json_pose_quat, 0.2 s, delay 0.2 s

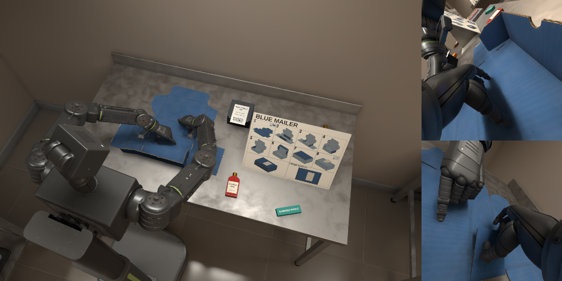R 613 -39 22, -1 17 -99, 39 91 15, 27, tips 14 12 91, 13 66 92, 5 36 62, -8 34 55, -18 33 50. L 513 19 11, 1 -2 -100, -19 98 -2, 61, tips 14 13 102, 13 -86 105, 5 -36 62, -9 -33 56, -18 -33 50. Base. Camera -162 -494 1444, 46 19 -87, 37 -93 0
{"right": {"position": [0.613, -0.039, 0.022], "rotation": [0.021, -0.198, -0.977, -0.083], "gripper": 0.027, "thumb": [0.014, 0.012, 0.091], "index": [0.013, 0.066, 0.092], "middle": [0.005, 0.036, 0.062], "ring": [-0.008, 0.034, 0.055], "little": [-0.018, 0.033, 0.050]}, "left": {"position": [0.513, 0.019, 0.011], "rotation": [0.002, -0.096, 0.995, -0.009], "gripper": 0.061, "thumb": [0.014, 0.013, 0.102], "index": [0.013, -0.086, 0.105], "middle": [0.005, -0.036, 0.062], "ring": [-0.009, -0.033, 0.056], "little": [-0.018, -0.033, 0.050]}, "base": [0.000, 0.000, 0.000]}

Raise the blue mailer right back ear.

{"right": {"position": [0.613, -0.036, 0.008], "rotation": [0.017, -0.198, -0.978, -0.067], "gripper": 0.025, "thumb": [0.014, 0.014, 0.090], "little": [-0.018, 0.033, 0.049]}, "left": {"position": [0.512, 0.021, -0.002], "rotation": [0.000, -0.094, 0.996, -0.004], "gripper": 0.046, "thumb": [0.012, 0.005, 0.103], "index": [0.014, -0.076, 0.107], "ring": [-0.009, -0.034, 0.056], "little": [-0.018, -0.033, 0.051]}}
